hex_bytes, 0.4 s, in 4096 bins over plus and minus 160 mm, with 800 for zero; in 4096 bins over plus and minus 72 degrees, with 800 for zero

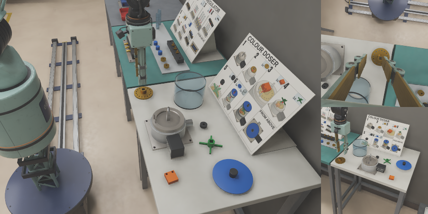R -78 659 911, 0 100 -2, -24 2 97, 53. Base. Camera 786, 1 68 73, 100 -1 0

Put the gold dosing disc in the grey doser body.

7C88B09A57FC80B803BA8800800800
